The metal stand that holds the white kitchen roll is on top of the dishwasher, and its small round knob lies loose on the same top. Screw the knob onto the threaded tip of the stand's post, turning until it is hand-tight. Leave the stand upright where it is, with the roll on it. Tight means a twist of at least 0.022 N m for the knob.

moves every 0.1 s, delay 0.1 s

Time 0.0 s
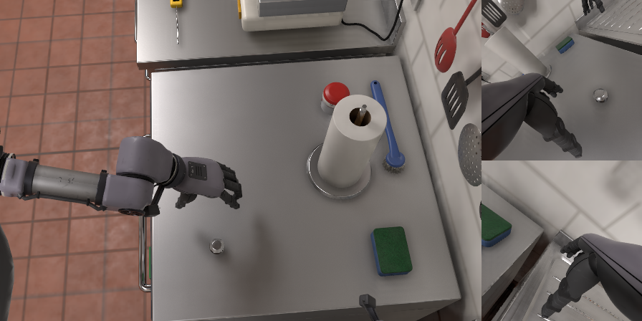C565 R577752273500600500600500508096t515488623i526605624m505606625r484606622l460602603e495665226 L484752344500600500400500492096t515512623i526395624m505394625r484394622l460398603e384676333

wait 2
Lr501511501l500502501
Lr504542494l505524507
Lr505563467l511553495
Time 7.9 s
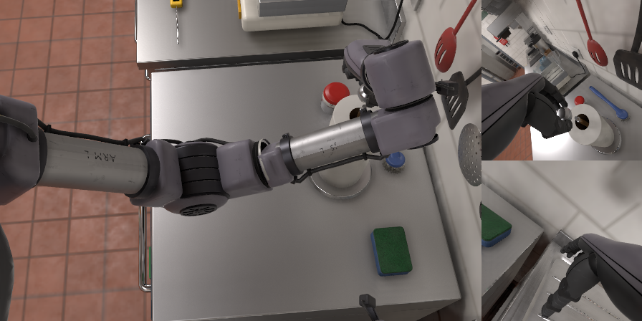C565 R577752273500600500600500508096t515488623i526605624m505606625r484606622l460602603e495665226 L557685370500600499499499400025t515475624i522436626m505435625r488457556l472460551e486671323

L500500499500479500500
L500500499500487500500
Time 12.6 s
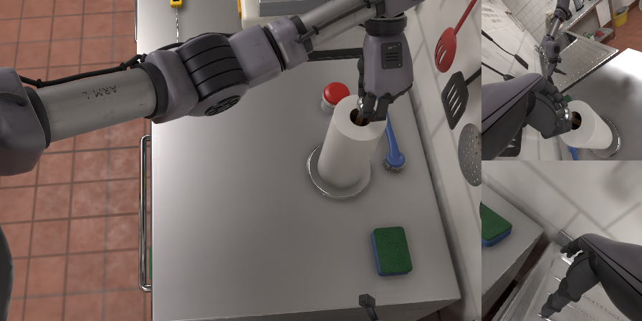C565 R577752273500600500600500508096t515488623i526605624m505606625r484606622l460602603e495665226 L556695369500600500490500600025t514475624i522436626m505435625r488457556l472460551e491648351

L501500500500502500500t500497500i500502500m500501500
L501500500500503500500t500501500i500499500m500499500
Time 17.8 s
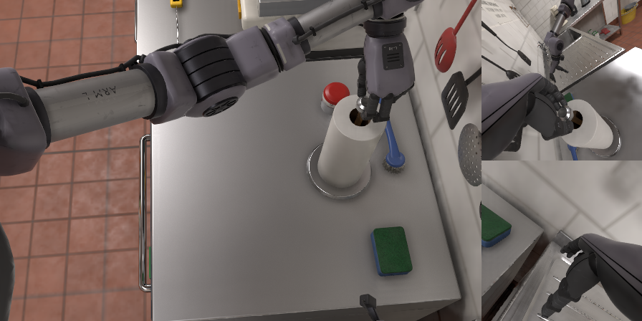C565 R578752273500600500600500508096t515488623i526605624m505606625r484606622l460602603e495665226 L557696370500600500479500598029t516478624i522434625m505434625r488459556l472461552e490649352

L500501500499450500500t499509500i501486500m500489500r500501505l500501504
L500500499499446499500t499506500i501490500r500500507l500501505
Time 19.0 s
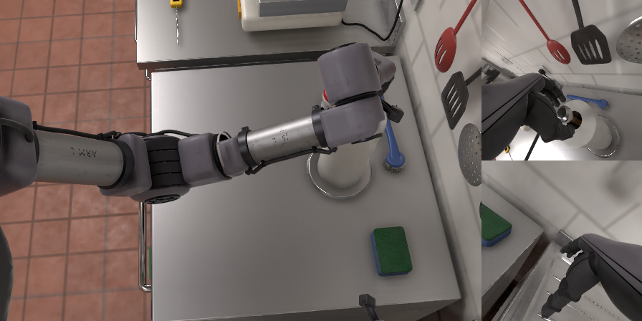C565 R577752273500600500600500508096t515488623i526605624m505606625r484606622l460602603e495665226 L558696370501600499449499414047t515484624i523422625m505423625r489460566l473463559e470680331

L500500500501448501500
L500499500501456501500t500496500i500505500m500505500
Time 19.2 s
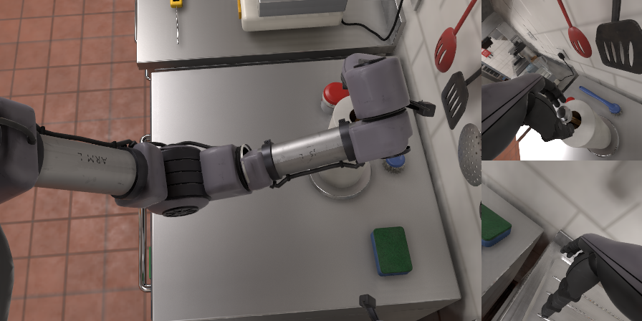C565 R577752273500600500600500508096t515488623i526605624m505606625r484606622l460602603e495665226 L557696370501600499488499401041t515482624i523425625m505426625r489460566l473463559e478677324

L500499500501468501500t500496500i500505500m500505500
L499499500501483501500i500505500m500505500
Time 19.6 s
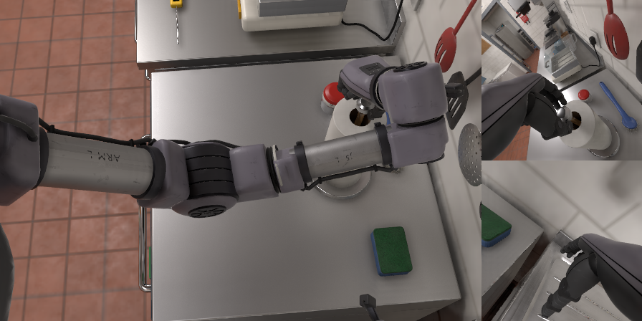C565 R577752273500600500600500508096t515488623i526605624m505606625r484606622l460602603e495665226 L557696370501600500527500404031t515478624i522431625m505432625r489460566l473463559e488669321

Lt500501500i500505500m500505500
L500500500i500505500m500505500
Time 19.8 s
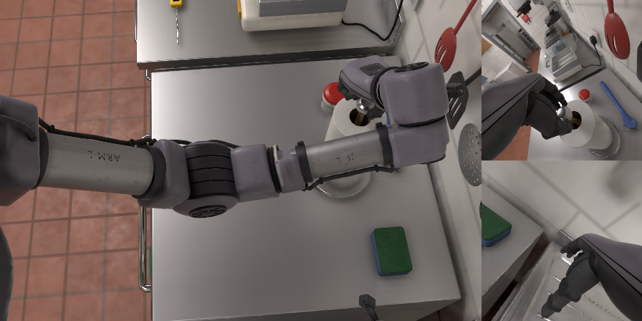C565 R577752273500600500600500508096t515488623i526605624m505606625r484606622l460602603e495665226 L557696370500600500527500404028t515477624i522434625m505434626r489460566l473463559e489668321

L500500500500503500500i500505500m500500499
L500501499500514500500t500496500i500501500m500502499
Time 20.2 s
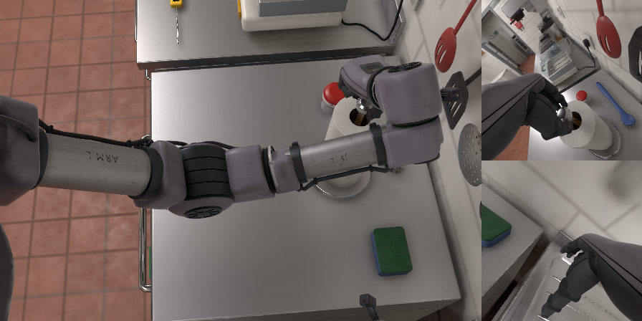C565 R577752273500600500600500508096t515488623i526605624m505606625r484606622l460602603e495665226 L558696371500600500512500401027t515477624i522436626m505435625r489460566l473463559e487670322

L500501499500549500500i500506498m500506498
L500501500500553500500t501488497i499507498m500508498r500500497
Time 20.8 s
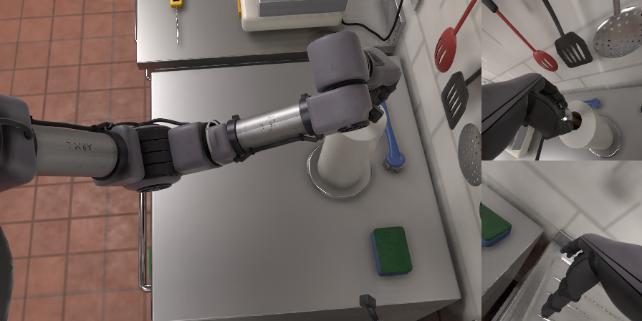C565 R577752273500600500600500508096t515488623i526605624m505606625r484606622l460602603e495665226 L558696370499600501415500447024t516477624i522438625m505437625r489460561l473462555e466680335

L499501500499555499500
L499501500499554499500r500499497l500499498
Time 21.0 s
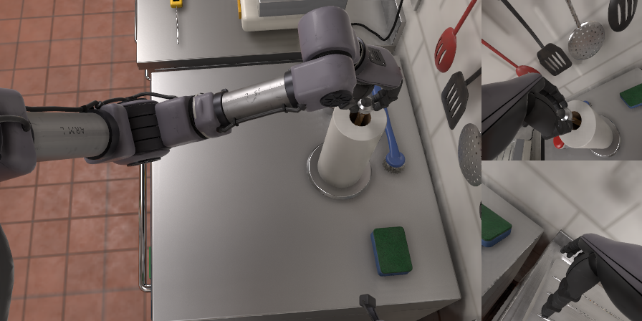C565 R577752273500600500600500508096t515488623i526605624m505606625r484606622l460602603e495665226 L558696369499600501401499486025t515477624i522438625m505437625r489460559l473462554e461678345

L499501501499554500500
L499501501499554500500
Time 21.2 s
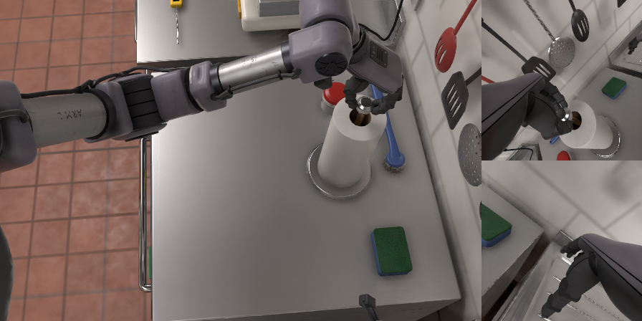C565 R577752273500600500600500508096t515488623i526605624m505606625r484606622l460602603e495665226 L558696369500600501403499526025t516477624i522437625m505437625r488459558l473461553e460673354

L499500502499555500500t500486497r500499499l500499499
L499501502499554501500
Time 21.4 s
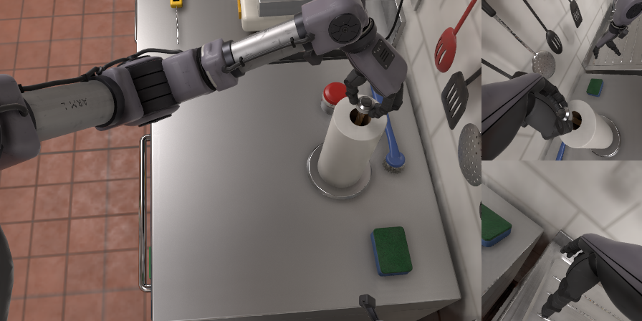C565 R577752273500600500600500508096t515488623i526605624m505606625r484606622l460602603e495665226 L557696369500600501422499562025t516477624i522437625m505437625r488459556l473461552e465667357

L499501501499553501500
L499501501499543500500
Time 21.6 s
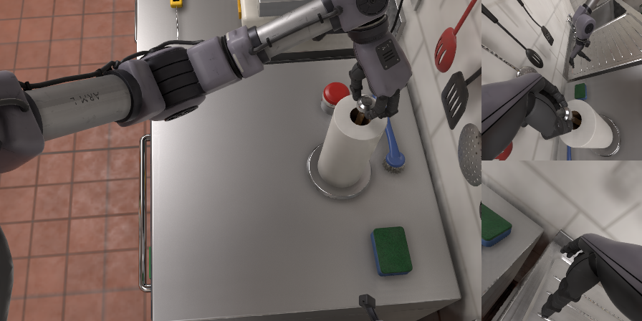C565 R577752273500600500600500508096t515488623i526605624m505606625r484606622l460602603e495665226 L557696369500600501453499588024t516476624i522437625m505437625r488458556l472461552e475661356

L499501500500532501500t500491499i500504499m500504499r500499500
L499500500500518501500t500498500i500501500m500502500r500499500
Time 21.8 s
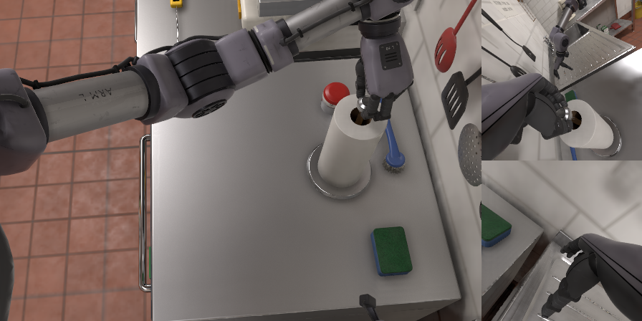C565 R577752273500600500600500508096t515488623i526605624m505606625r484606622l460602603e495665226 L557696370501600500481500598024t516476624i522437626m505436625r488458556l472460552e486653353

L500500499500509501500t500501500i500500499m500501500r500501500
Li500499500m500500499r500501500
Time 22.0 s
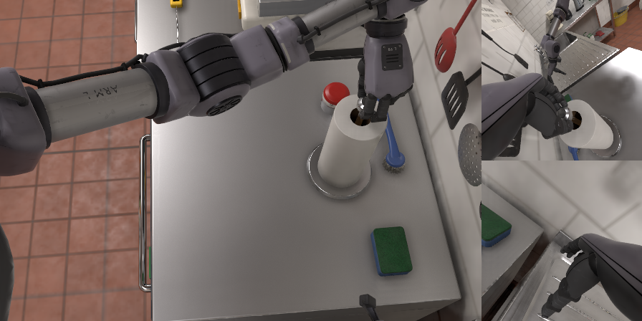C565 R577752273500600500600500508096t515488623i526605624m505606625r484606622l460602603e495665226 L557696369501600500492501600026t516477625i522436626m505436626r488457556l472460552e491648351

L501501500501497500500t499501500m500499500
L501500501501486500500t499501500i500499500m500499500
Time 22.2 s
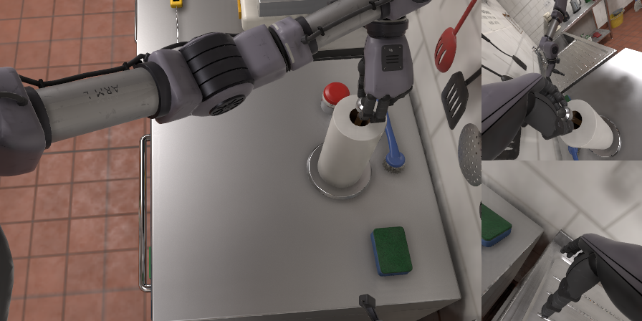C565 R577752273500600500600500508096t515488623i526605624m505606625r484606622l460602603e495665226 L557697369500600500493500600028t517478625i522435626m505435626r488458556l472460552e492646350

L500500501500473500500t499503500i500497500m500496500
L500501501500460500500t499507499i501491499m500491499r500501503l500501503
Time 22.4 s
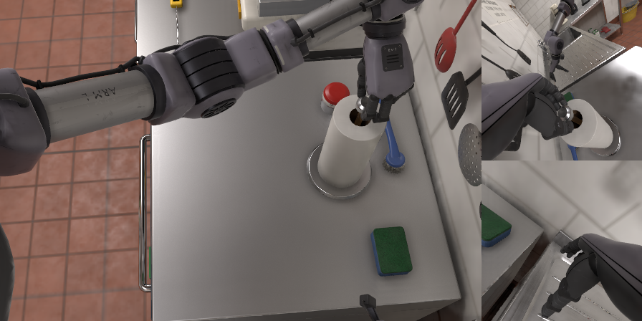C565 R577752273500600500600500508096t515488623i526605624m505606625r484606622l460602603e495665226 L557697369500600501479499598029t516479625i522434626m505434626r488458556l472460552e489650351

L500501500499450500500t499509499i501486499m500488499r500501505l500501504
L500500499499445500500t500506500i501489500m500491500r500502506l501502505
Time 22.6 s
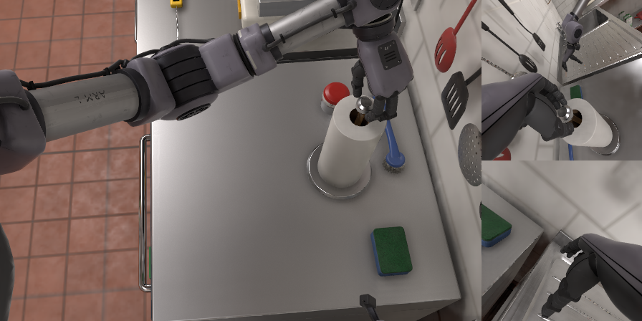C565 R577752273500600500600500508096t515488623i526605624m505606625r484606622l460602603e495665226 L557697370499600502448498585038t515482624i523429625m505429625r488459557l473461553e480658355

L501500499499445499500t500502500i500495500r500501506l500501505
L501500500499445499500t500498500r500500505
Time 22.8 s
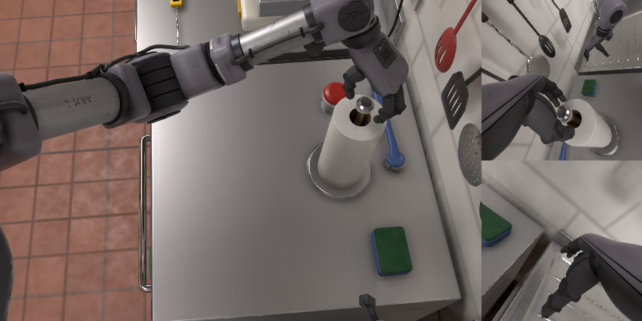C565 R577752273500600500600500508096t515488623i526605624m505606625r484606622l460602603e495665226 L557697370499600501418498557050t515487624i523421625m505423625r489460561l473462556e469665357

L501500500500445499500i500502500
L501500501501445499500t500498500r500500502l500500501
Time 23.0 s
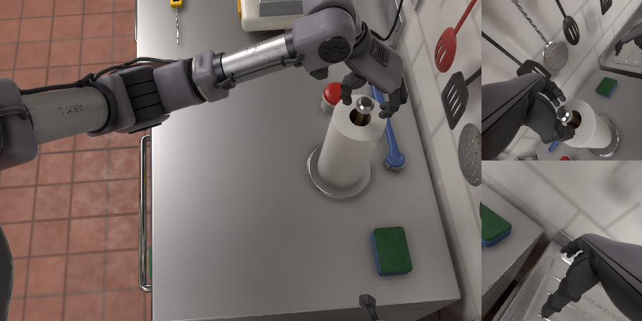C565 R577752273500600500600500508096t515488623i526605624m505606625r484606622l460602603e495665226 L557697370499600500402499519049t515485624i523421625m505423625r489460565l473462558e461670356

L501500501501446499500
L501500501501445500500
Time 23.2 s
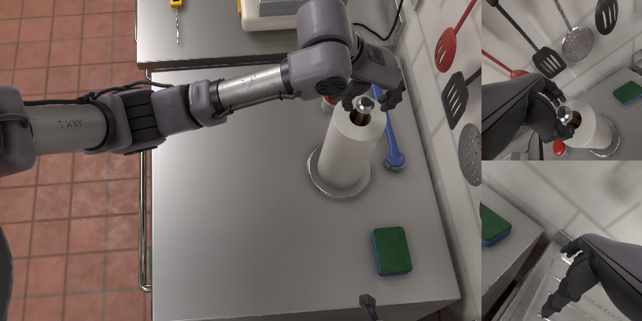C565 R577752273500600500600500508096t515488623i526605624m505606625r484606622l460602603e495665226 L558697370500600500402499479047t515484624i523422625m505423625r489460566l473462559e460676349

L500500501501444500500
L500500501501445500500
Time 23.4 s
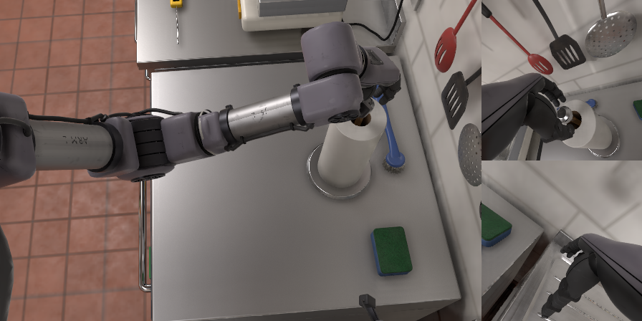C565 R577752273500600500600500508096t515488623i526605624m505606625r484606622l460602603e495665226 L558697370500600499419500442047t515484624i523422625m505423625r489460566l473462559e464680339

L500500501501444501500t500499500i500502500m500502500
L500500500501446501500t500496500i500505500m500505500
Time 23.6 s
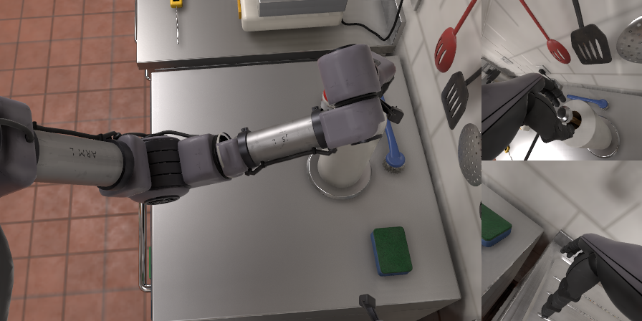C565 R577752273500600500600500508096t515488623i526605624m505606625r484606622l460602603e495665226 L558697370501600499449499414046t515484624i523423625m505423625r489460566l473462559e470680330

L500499500501447501500m500505500
L500499500501457502500t500496500i500505500m500505500
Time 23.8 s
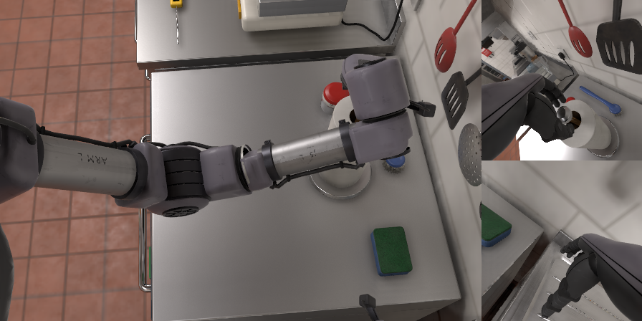C565 R577752273500600500600500508096t515488623i526605624m505606625r484606622l460602603e495665226 L557697370501600499488499401042t515482624i523425625m505426625r489460566l473462559e478677324

L500499500501468502500t500496500i500505500m500505500
L499500500501483501500i500505500m500505500
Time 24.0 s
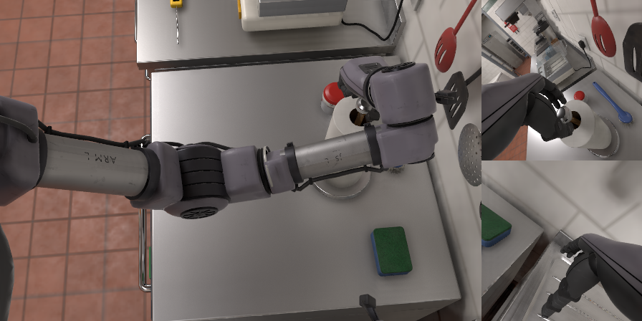C565 R577752273500600500600500508096t515488623i526605624m505606625r484606622l460602603e495665226 L558697371500600500518500402037t515480624i523428625m505428625r489460566l473462559e485672322

Lt500497500i500505500m500505500
Lt500497500i500505500m500505500
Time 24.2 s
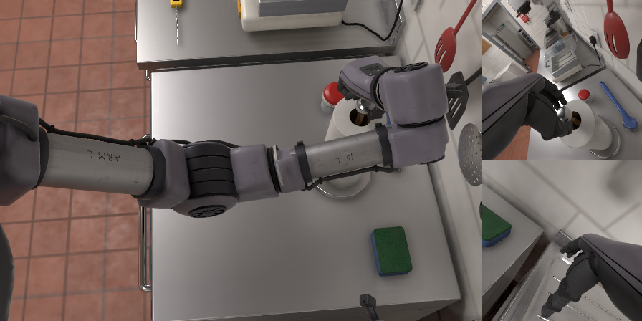C565 R577752273500600500600500508096t515488623i526605624m505606625r484606622l460602603e495665226 L557697371500600500527500404032t515478624i522431625m505432625r489460566l473462559e488669321

Lt500501500i500505500m500505500
Li500505500m500505500
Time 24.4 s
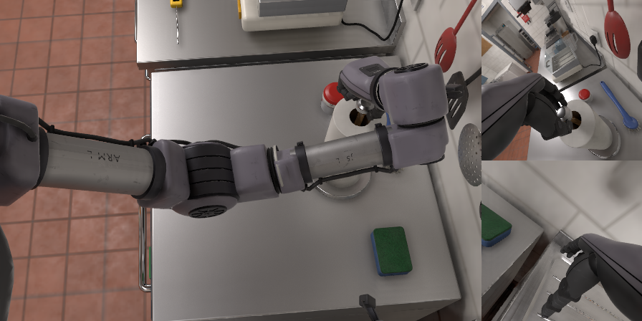C565 R577752273500600500600500508096t515488623i526605624m505606625r484606622l460602603e495665226 L557697371500600500527500404028t515477624i522434625m505434625r489460566l473462559e489669321

L500500500500503500500i500505500m500500499
L501500499500513500500t500496500i500501500m500502499
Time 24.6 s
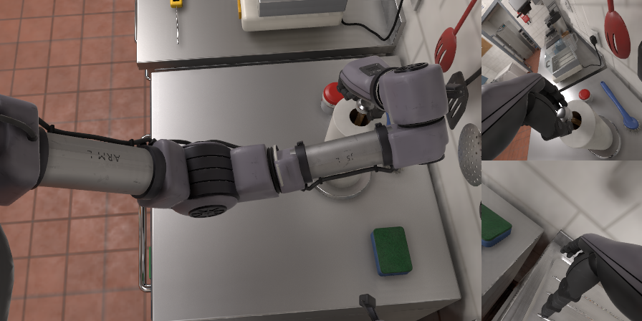C565 R577752273500600500600500508096t515488623i526605624m505606625r484606622l460602603e495665226 L557697371500600500526500404028t515479624i522436626m505436626r489460566l473462559e489669321

L501501499499526500500t500491499i500503499m500504498r500499498l500500498
L500501499499540500500t500489498r500500497
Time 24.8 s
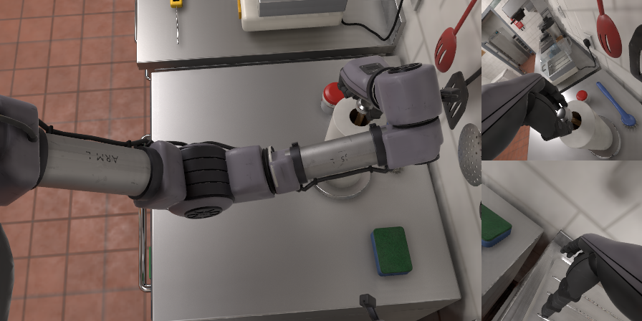C565 R577752273500600500600500508096t515488623i526605624m505606625r484606622l460602603e495665226 L558696371500600500513500401027t515478624i522436626m505435625r489460566l473462559e487670321

L500501499500550500500i500505498m500506498l500500497
L500501499500554500500r500500497
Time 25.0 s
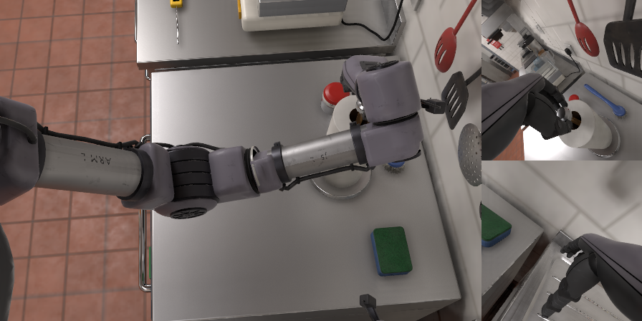C565 R577752273500600500600500508096t515488623i526605624m505606625r484606622l460602603e495665226 L558697370500600500480499402025t515476624i522436626m505435625r489460564l473462557e481675323

L500500499500554500500r500500497l500500498
L500500500500554499500l500500498
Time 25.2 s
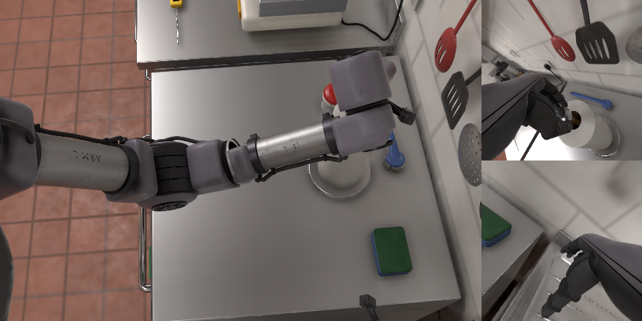C565 R577752273500600500600500508096t515488623i526605624m505606625r484606622l460602603e495665226 L558697370499600500443499418025t515476624i522437625m505436625r489460562l473462556e473679327

L499500500499555499500t501492499r500500497l500500498
L499500500499554500500
